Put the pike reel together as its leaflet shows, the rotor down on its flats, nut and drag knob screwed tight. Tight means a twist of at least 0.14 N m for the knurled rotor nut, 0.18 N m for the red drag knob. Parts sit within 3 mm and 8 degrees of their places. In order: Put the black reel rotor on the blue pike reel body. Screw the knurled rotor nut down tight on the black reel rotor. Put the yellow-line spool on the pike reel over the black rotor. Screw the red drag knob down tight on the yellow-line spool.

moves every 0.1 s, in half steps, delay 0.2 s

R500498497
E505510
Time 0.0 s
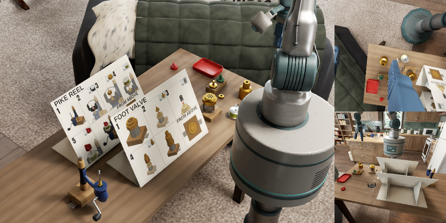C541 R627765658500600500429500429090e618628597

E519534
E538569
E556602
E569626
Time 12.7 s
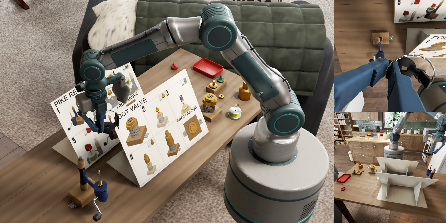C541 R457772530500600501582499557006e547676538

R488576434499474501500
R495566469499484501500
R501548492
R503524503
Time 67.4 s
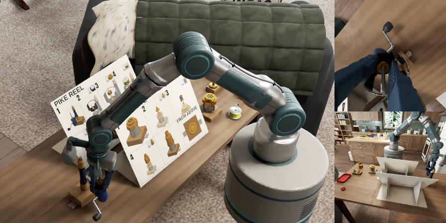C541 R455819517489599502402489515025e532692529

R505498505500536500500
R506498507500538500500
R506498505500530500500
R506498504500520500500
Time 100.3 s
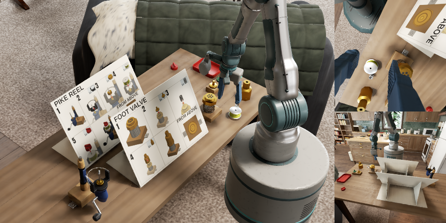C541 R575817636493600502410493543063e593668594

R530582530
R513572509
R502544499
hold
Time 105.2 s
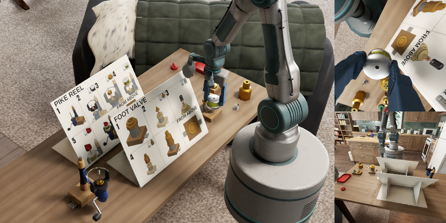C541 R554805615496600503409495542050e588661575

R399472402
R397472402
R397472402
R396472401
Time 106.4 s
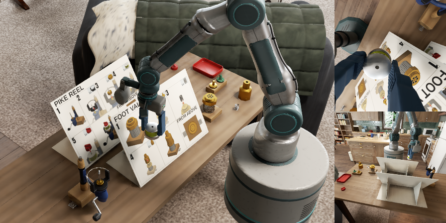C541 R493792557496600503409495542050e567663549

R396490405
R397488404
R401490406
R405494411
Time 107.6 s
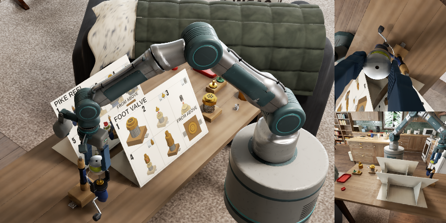C541 R451795518496600502409495541050e537685532

hold
hold
R505496502
R506496504
R505496502
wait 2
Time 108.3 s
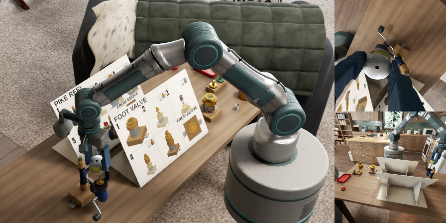C541 R451795519496600502409495540050e537685532

R504498500498498501500
R507500501
R507504501496500502500
R504506500
R504508500
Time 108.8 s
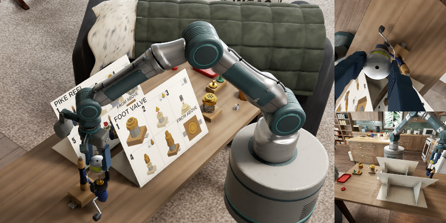C541 R452795519496600502408495540050e537685532

R504508500
R502508499
R502508499
R502510499
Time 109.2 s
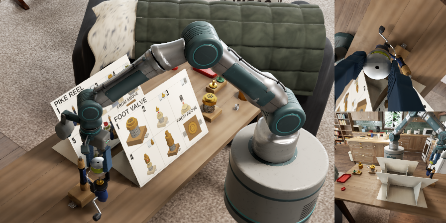C541 R452797519495600500409495540050e537685532

R504510498
R504506498
hold
hold
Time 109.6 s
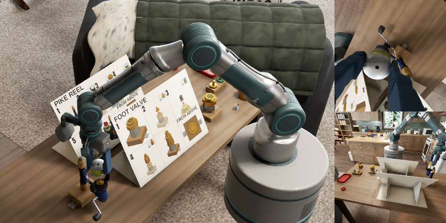C541 R452800519495600501409495540050e536686532

hold
R502506499501500502504
R502516499
R502524499
R500530500
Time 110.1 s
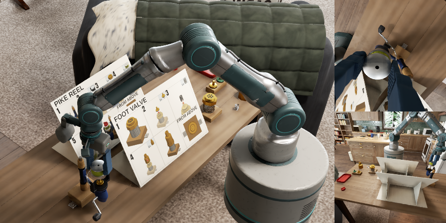C541 R452801519495600501408495540050e536686532

R501540502
R501536502
R500512500
R500502500501500502500
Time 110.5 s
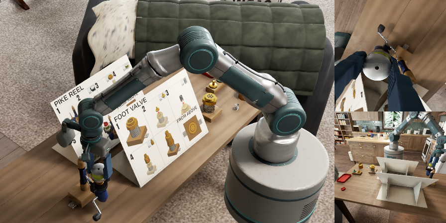C541 R452807519495600501408495540050e533689531

hold
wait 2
R500500500
R501506502
R503510501
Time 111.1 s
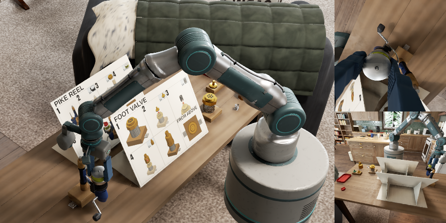C541 R452809519495600500408496540050e533690531

hold
hold
hold
R501498502501500502514
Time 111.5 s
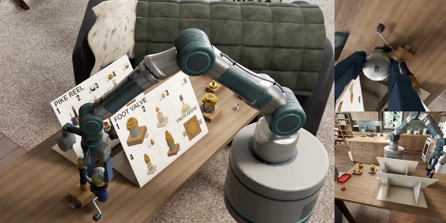C541 R452810519495600500408495540050e532691531

R501498502501500502510
R499496503
R501492502
R502472499
R504452498
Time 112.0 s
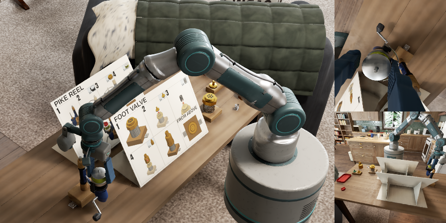C541 R452811519495600501408495540060e532691531

R502426499
R503412501
R501400502
R503402503
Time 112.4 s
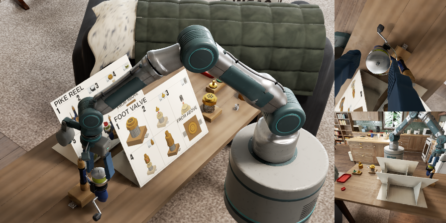C541 R452802519494600501408495540060e535687532

R504418500
R504442500
R504470498
hold
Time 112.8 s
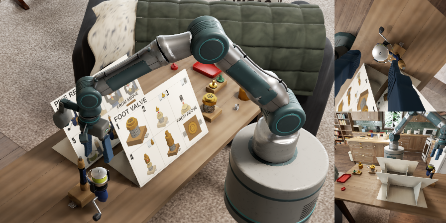C541 R452784519494600501408494540060e542681533

hold
hold
hold
B501496500
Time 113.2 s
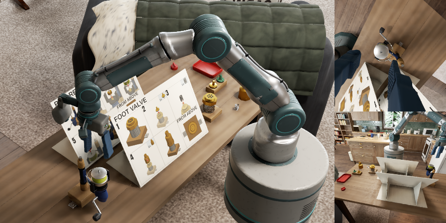C541 R452780519495600501408495540060e542680533

R503496501 B505485500
B510470500
B515457501
B518448501
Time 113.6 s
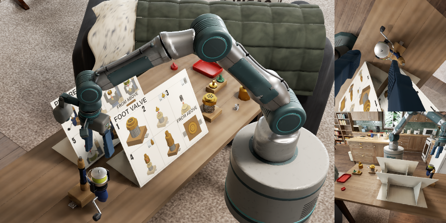C541 R454781524495600501408495540060e545680539

B519445500
B518449500
B515459500
B509473500
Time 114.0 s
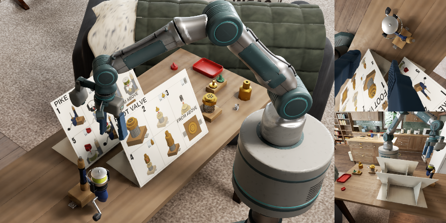C541 R463780542494600501408495540060e553679554

hold
hold
hold
hold
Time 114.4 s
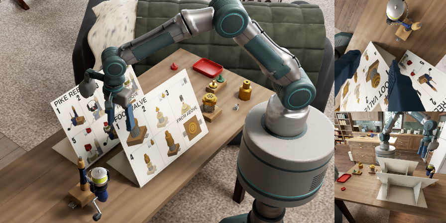C541 R467780551494600501408495540060e558680565

hold
hold
hold
hold
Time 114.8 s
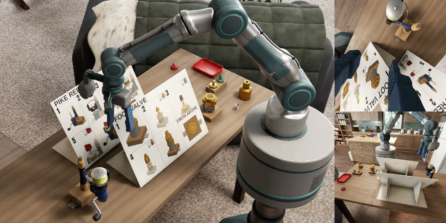C541 R467780551495600501408495540060e558680565

R514494531500492500503
R524490566500484500495
R534488605500474500500
R540490624501466502488
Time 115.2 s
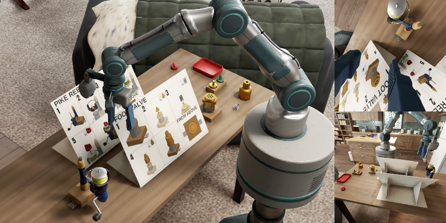C541 R468780554495600501407495536060e559679565

R541492636501460502500
R540492636500456500497
R541494637502454500500
R542498635502450500497
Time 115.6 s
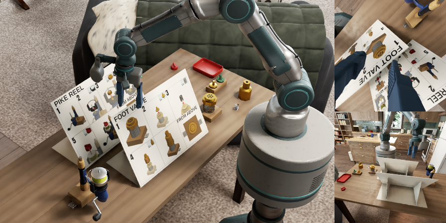C541 R476779579494600499401494513048e565673576

R545502636502448500500
R543506636502446500500
R542512638502444500500
R545516637502442501500
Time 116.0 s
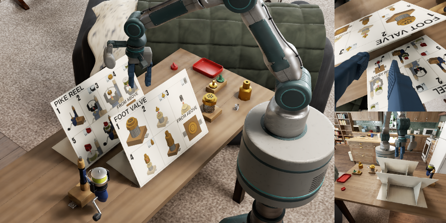C541 R484779607494600497403494478044e570671588

R547520632502442501500
R548524629502440501500
R550530628500440500500
R551534630500440500500
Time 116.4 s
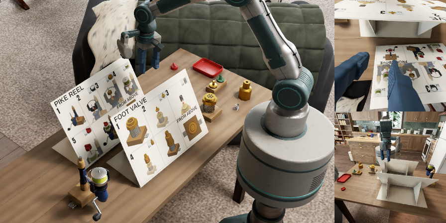C541 R492783634495600495419493441044e571672600

R553538631501440501500
R554542628501440502500
R552546626503440501500
R551550624503442501500
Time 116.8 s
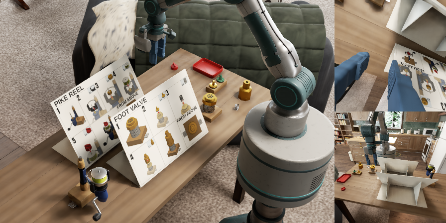C541 R502790660497600492451492413044e571678614

R550552622503442501500
R548554620502444499500
R546558618502446500500
R544564618502448500500
